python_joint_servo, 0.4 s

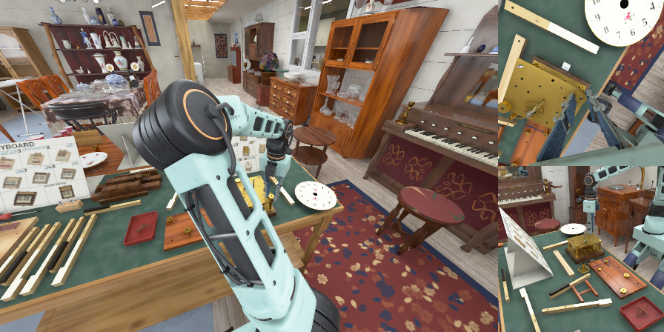R joints -39 35 -80 112 38 66 174, 416 -161 121, 0 0 -100, -77 -64 0, 25. Torso joints 230. Base. Camera 2 103 603, 76 -30 -58, -37 -93 0
arm.servo_j([-0.673, 0.607, -1.395, 1.956, 0.660, 1.156, 3.032])
arm.gripper.move(0.025)
torso.move(0.230)
base.move(0.000, 0.000, 0.000)

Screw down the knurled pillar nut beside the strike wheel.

arm.servo_j([-0.674, 0.610, -1.398, 1.957, 0.663, 1.158, 3.029])
arm.gripper.move(0.039)
